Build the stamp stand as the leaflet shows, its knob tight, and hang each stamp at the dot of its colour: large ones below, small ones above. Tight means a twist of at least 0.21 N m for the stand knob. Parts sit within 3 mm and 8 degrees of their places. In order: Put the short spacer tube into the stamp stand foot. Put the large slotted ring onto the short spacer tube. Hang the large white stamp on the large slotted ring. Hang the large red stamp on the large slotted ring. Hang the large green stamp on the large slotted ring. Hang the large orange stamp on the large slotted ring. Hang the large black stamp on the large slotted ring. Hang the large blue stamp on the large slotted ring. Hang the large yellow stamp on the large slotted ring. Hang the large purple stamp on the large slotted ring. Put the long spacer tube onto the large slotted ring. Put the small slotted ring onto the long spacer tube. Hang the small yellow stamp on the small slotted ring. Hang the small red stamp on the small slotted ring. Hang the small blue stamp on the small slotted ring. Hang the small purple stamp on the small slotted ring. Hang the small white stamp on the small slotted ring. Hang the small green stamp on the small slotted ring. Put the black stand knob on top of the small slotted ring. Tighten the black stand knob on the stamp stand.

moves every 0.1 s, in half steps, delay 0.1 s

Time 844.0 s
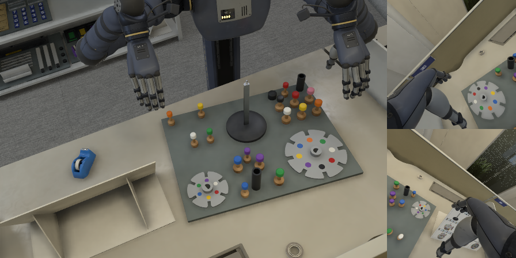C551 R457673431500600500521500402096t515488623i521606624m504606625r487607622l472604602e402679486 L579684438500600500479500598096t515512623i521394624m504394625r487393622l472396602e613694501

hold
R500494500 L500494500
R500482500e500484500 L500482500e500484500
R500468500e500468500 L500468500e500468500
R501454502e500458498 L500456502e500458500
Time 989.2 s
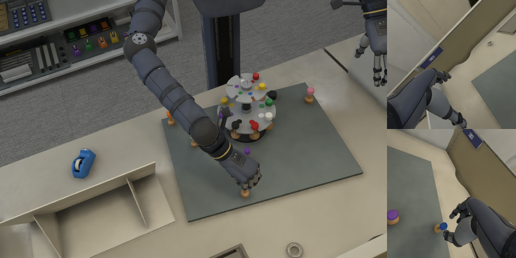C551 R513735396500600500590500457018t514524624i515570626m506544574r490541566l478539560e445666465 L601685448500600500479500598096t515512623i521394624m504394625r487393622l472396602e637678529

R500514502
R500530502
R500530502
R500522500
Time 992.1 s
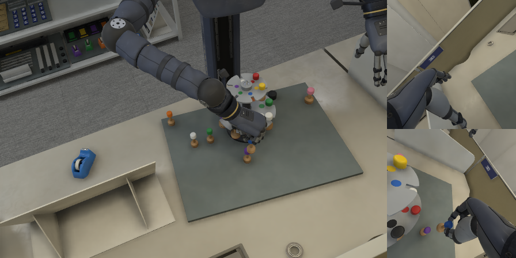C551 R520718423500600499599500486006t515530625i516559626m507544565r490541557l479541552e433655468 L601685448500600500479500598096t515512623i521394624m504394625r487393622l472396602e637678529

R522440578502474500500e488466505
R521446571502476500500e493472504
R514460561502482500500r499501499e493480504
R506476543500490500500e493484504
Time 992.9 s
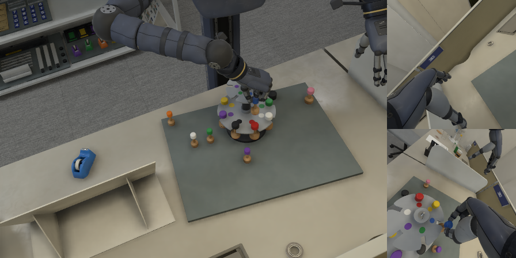C551 R525704445500600500600500508007t515530625i516559626m507545563r490543556l478541551e428646469 L601685448500600500479500598096t515512623i521394624m504394625r487393622l472396602e637678529

hold
hold
R498498510500500498500
R495498521499500498500
R492500525
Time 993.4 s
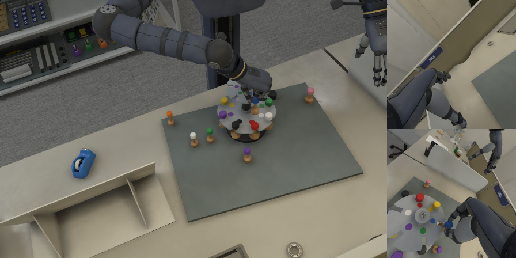C551 R525704446500600500600500508007t515530625i516559626m507545563r490543556l478541551e428646470 L601685448500600500479500598096t515512623i521394624m504394625r487393622l472396602e637678529

R492500525
R494504517
R498508508
hold
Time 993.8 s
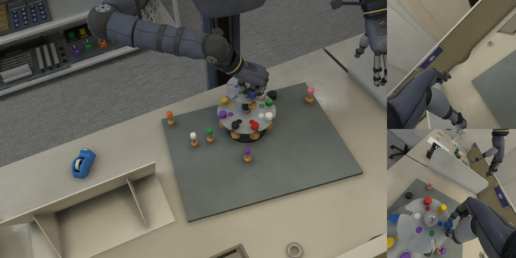C551 R523704451501600499600499508007t515530625i516559626m507545563r490543556l478541551e425646471 L601685448500600500479500598096t515512623i521394624m504394625r487393622l472396602e637678529

hold
hold
Rt502512497i502489497
Rt501504499i501496499
Rt500499500i500501500
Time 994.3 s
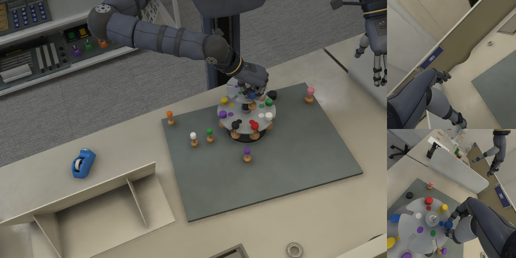C551 R523705451501600500600499508007t515530625i516560626m507545563r490543556l478541551e425646471 L601685448500600500479500598096t515512623i521394624m504394625r487393622l472396602e637678529

Rt500498500i500502500
Rt500497500i499503500
Rt500496500i499504500
Rt500494500i499508500m500499505r500500503l500499502
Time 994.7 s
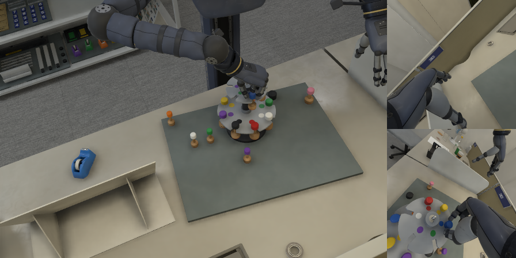C551 R523705451501600500600499508012t515527625i515563626m507545563r490543556l478541551e425646471 L601685448500600500479500598096t515512623i521394624m504394625r487393622l472396602e637678529

Rt500497500m500499504r500499504l501498505
Rm500499507r500498507l500499504
Rr500499504
Rm500501504r500501503l500500502
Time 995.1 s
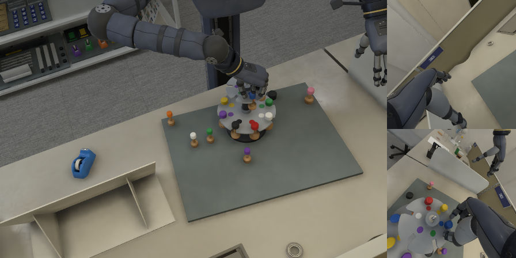C551 R524705451501600500600500508018t515523625i515570626m507544570r490541562l478540556e425646471 L601685448500600500479500598096t515512623i521394624m504394625r487393622l472396602e637678529

Ri500499499m500500502r500500502
R500496500m499500502r500500502
R500478500m499500502l501500502
R500462492500498500500m500500502r500500501
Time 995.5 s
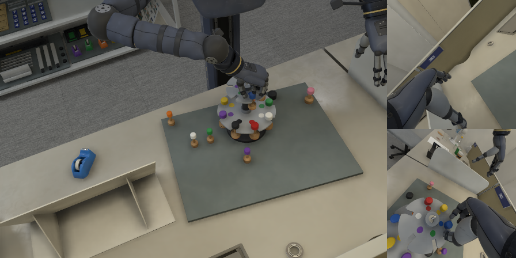C551 R524703451501600500600499508018t515523625i515569625m506544572r490541564l478540558e425645471 L601685448500600500479500598096t515512623i521394624m504394625r487393622l472396602e637678529

R505474462500488500500m500500502r500499501e518496492
R508500434500478500500l500499501
R499542428500472500500r500499501
R487578437500472500500
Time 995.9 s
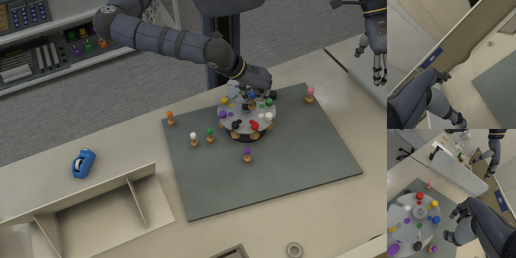C551 R524703440501600500597499522018t515523625i515570625m506544574r490540566l478539559e431649468 L601685448500600500479500598096t515512623i521394624m504394625r487393622l472396602e637678529

R478594449500474500500
R473596458500474502500e535554492
R476592465500478502500e534548496
R483584471498482500500e534546496
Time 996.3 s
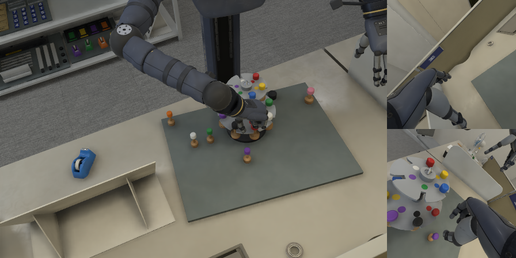C551 R519721431500600500592500539018t515523625i515570625m506544574r490540566l478539559e437659466 L601685448500600500479500598096t515512623i521394624m504394625r487393622l472396602e637678529

R490566481498488500500e525536500
R494544492e515522500
R497522497
R500512500
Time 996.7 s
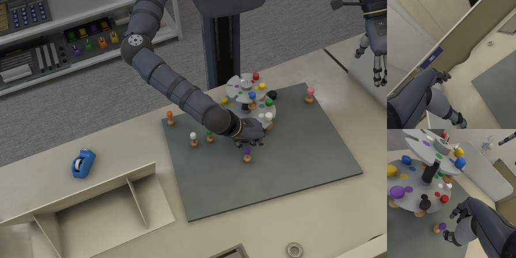C551 R517734427500600500589500545018t515523625i515570625m506544574r490540566l478539559e443667466 L601685448500600500479500598096t515512623i521394624m504394625r487393622l472396602e637678529

hold
hold
hold
hold
R498514501500498500500
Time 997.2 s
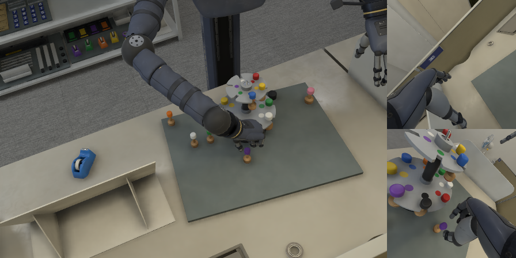C551 R517735427500600500589500545018t515523625i515570625m506544574r490540566l478539559e443668466 L601685448500600500479500598096t515512623i521394624m504394625r487393622l472396602e637678529

R498530501
R500530502
R500522500
R500514500
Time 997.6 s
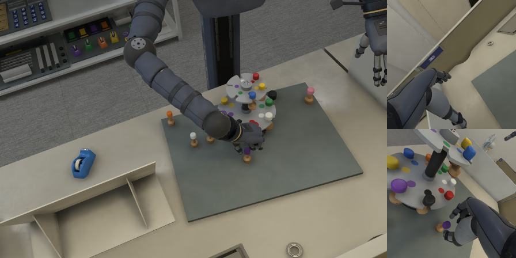C551 R517741427500600500589500546018t515523625i515570625m506544574r490540566l478539559e444672467 L601685448500600500479500598096t515512623i521394624m504394625r487393622l472396602e637678529

R500508500
hold
hold
hold
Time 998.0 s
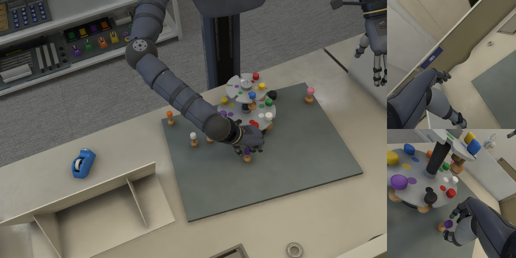C551 R517742427500600500589500546018t515523625i515570625m506544574r490540566l478539559e445672467 L601685448500600500479500598096t515512623i521394624m504394625r487393622l472396602e637678529

Rt500506500i500496500
hold
Rt500506500i500495500
Rt500505500i500495500
Rt500505500i500495500
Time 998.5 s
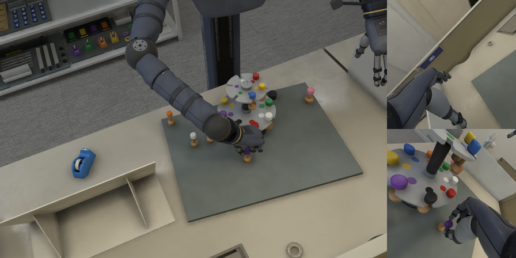C551 R517742427500600500589500546009t515530625i515565625m506544574r490540566l478539559e445672467 L601685448500600500479500598096t515512623i521394624m504394625r487393622l472396602e637678529

Rt500505500i500495500
Rt501503499i501497499
Rt501509497i501492497m500500498r500501498l501501499
Rt501514495i502487495m500500497r500500497l501501497
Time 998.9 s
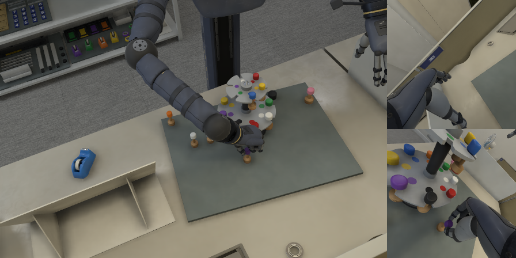C551 R517742427500600500589500546006t515532625i515563625m506544574r490540566l479539559e445672467 L601685448500600500479500598096t515512623i521394624m504394625r487393622l472396602e637678529

Rt501515495i502487496m500500497r500500497
R498488501i502487496m500500497r500500497l501500497
R492464500m500500497r500500497
R478436497i502486496m500500497r500500497l500500498e472462497
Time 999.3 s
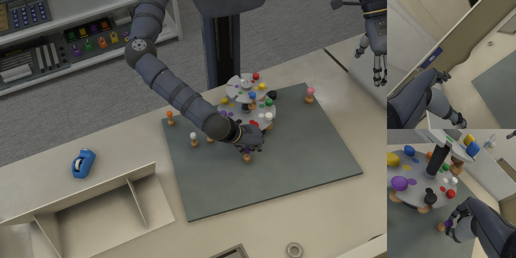C551 R516739427500600500589500546005t515533624i515563625m506544570r490540562l479540556e443671467 L601685448500600500479500598096t515512623i521394624m504394625r487393622l472396602e637678529

R462416495m500500497r500500497l500500498e459450500
R453408497e451450506
R449404498m500500497r500501497l500501498e450454510
R445408507e447458514
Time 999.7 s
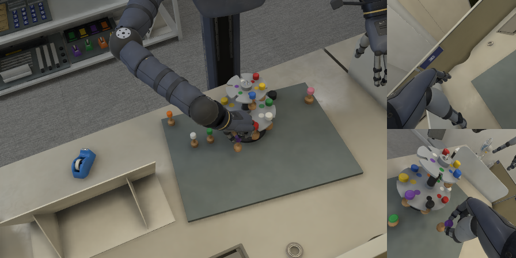C551 R508722427500600499589500546005t515533624i515563625m506544567r490540559l479540554e436662467 L601685448500600500479500598096t515512623i521394624m504394625r487393622l472396602e637678529

R437418521m500500497l500501498e435458523
R432436541
R429458563m500501498r500501499l500501499
R435476579
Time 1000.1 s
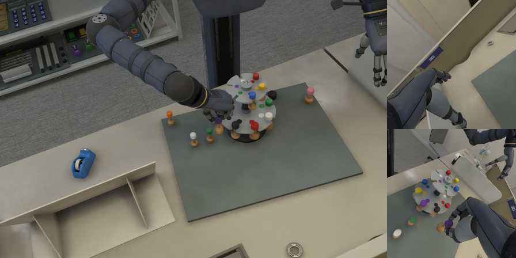C551 R492705435500600499589500546005t515533624i515563625m506545563r490541557l478541551e416653475 L601685448500600500479500598096t515512623i521394624m504394625r487393622l472396602e637678529

R444492591
R472500596r499501499e437494552
R511502597e463492532
R544500587e492492508
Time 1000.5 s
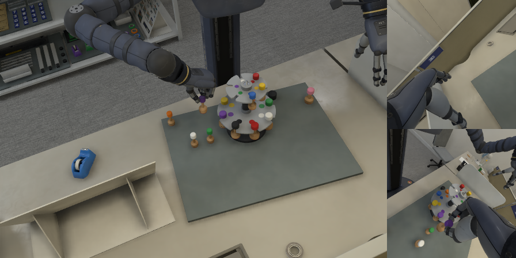C551 R486704453500600499589500546005t515533624i515563625m506545563r490542556l478542551e404652485 L601685448500600500479500598096t515512623i521394624m504394625r487393622l472396602e637678529

R565500570
R567500546
R552500521
R533500508
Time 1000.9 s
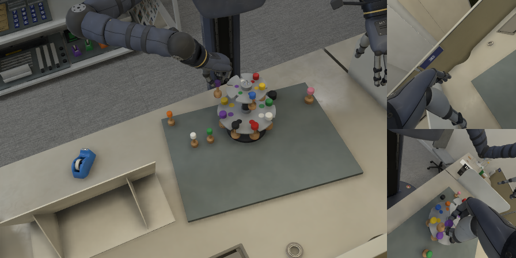C551 R500704466500600500589500546005t515533624i515563625m506545563r489542556l478542551e407651482 L601685448500600500479500598096t515512623i521394624m504394625r487393622l472396602e637678529

R518500502
R508500500
hold
hold
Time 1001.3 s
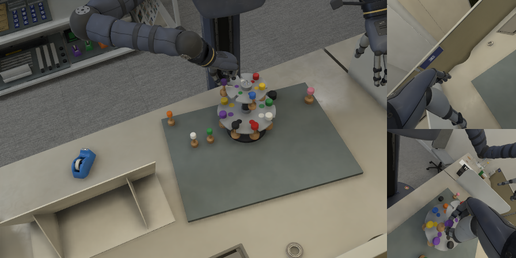C551 R502704467500600500589500546005t515533624i515563625m506545563r489542556l478542551e409651480 L601685448500600500479500598096t515512623i521394624m504394625r487393622l472396602e637678529

hold
R499500498500502498500
R499498498501502496500
R498498500501500494500
R500500498
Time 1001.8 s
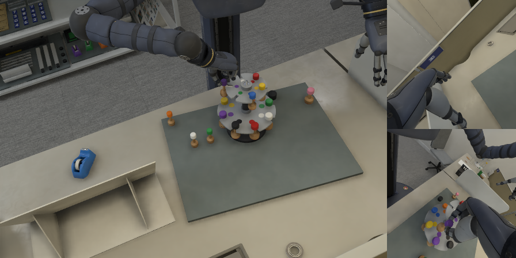C551 R502704466502600500589498545005t515533624i515563625m506545563r489542556l478542551e408652481 L601685448500600500479500598096t515512623i521394624m504394625r487393622l472396602e636678529

R509500498501500496500
R517500496
R522500495
R522500495
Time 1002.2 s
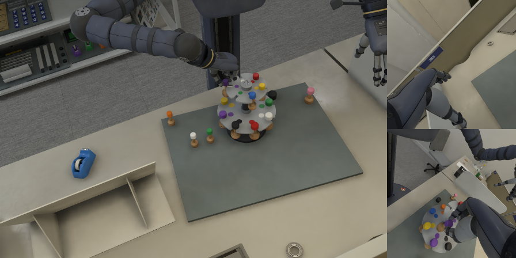C551 R505704466504600501589496545005t515533624i515563625m506545563r489542556l478542551e410653479 L601685448500600500479500598096t515512623i521394624m504394625r487393622l472396602e637678529

R515504498
R506506500
R502504500
R500502500
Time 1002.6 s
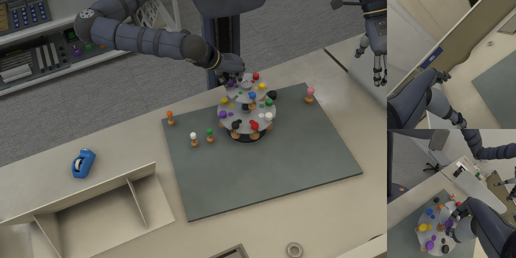C551 R507705465504600501589496545005t515533624i515563625m506545563r489542556l478542551e412653478 L601685448500600500479500598096t515512623i521394624m504394625r487393622l472396602e637678529

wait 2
Rt501510497i502489497
Rt500503499i500496499
Rt500499500i500501500
Rt500498500i500502500
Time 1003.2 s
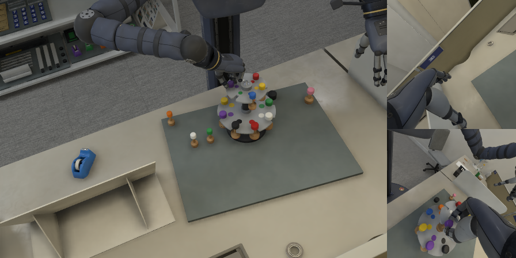C551 R507705465504600501589496545007t515532624i515564626m506545563r489542556l478542551e412653478 L601685448500600500479500598096t515512623i521394624m504394625r487393622l472396602e637678529

Rt500497500i500503500
Rt500496500i500504500
Rt500494500i500505500m500498503r500500503l501498502
Rt500495500i500503500m500499506r500499504l501497503
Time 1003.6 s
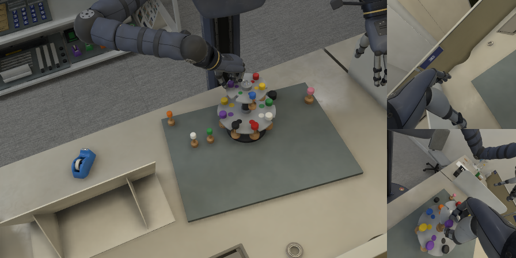C551 R507705465504600501589496545013t515529624i515567626m506545563r489542556l478542551e412653478 L601685448500600500479500598096t515512623i521394624m504394625r487393622l472396602e637678529

Rr500498507l500499504
Rm500500506r500500504l500499503
R500496500m500500502r500500504
R500478500m500500502l501500502
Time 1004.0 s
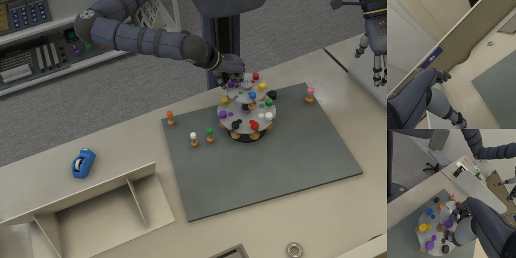C551 R507705465504600501589496545017t514525624i515570626m507544570r490541562l478539556e412653478 L601685448500600500479500598096t515512623i521394624m504394625r487393622l472396602e637678529

R495462497m500500502r500500502l501500502
R469462484r500500502e484478513
R444478469500500502500m500500502l500500502
R432516460500500502500m500500502r500499501
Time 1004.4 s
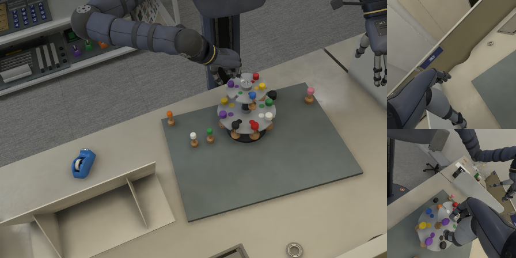C551 R503698462504600501589496545017t514525624i515570626m507543572r490541565l479539558e410650479 L601685448500600500479500598096t515512623i521394624m504394625r487393622l472396602e637678529

R432554460499500504500l500500502
R437576464
R443580465
R442582467499500504500e489526512
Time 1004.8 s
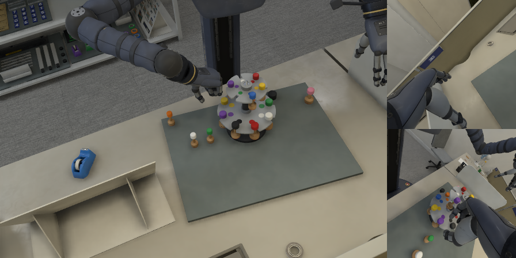C551 R488710454503600500589498545017t515525624i515570626m507543574r490540566l478539560e404654484 L601685448500600500479500598096t515512623i521394624m504394625r487393622l472396602e637678529

R444582469e494518507
R451578473500500502500
R461572476500500502500
R477554486
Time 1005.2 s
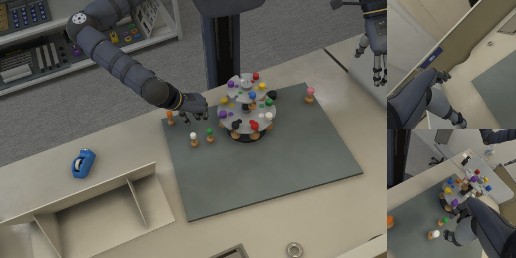C551 R477727448501600501589499545017t515524624i515570626m507543574r490540566l478539560e402660486 L601685448500600500479500598096t515512623i521394624m504394625r487393622l472396602e637678529

R489536493
R498520500
R500512500
hold
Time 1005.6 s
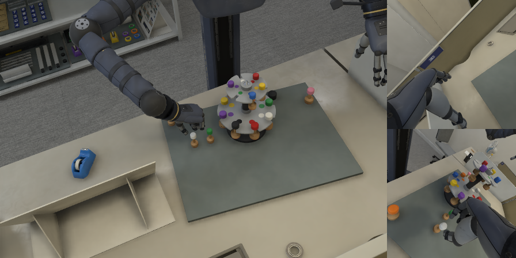C551 R475735446500600500589500545017t515524624i515570626m507543574r490540566l478539560e403663486 L601685448500600500479500598096t515512623i521394624m504394625r487393622l472396602e637678529

hold
hold
R501514502
R501528502
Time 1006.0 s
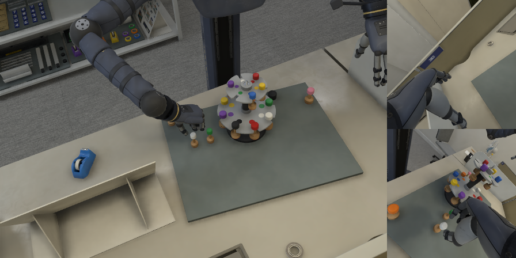C551 R475736446500600500589500545017t515524624i515570626m507543574r490540566l478539560e403664486 L601685448500600500479500598096t515512623i521394624m504394625r487393622l472396602e637678529

R500530500
R500522500
R500514500
R500508500
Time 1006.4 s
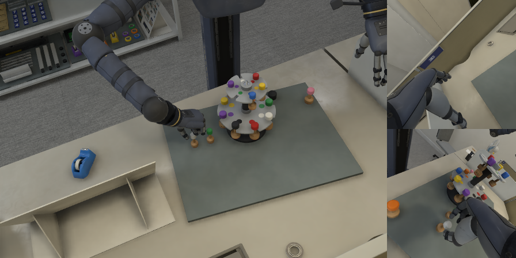C551 R475742446500600500589500545017t515524624i515570626m507543574r490540566l478539560e404667485 L601685448500600500479500598096t515512623i521394624m504394625r487393622l472396602e637678529

hold
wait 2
Rt501505500i500494500
hold
Rt500505500i500494500
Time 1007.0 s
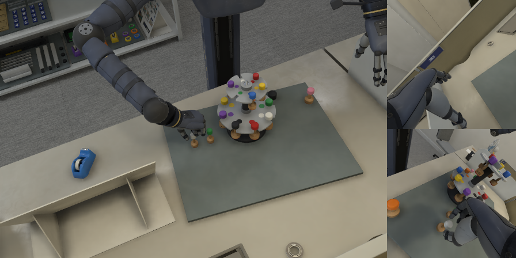C551 R475742446500600500589500545015t515525624i515569626m507543574r490540566l478539560e404667485 L601685448500600500479500598096t515512623i521394624m504394625r487393622l472396602e637678529

Rt500504500i500494500
Rt500504500i501494500
Rt500499500i500497500
Rt501505499i501494498l501500499
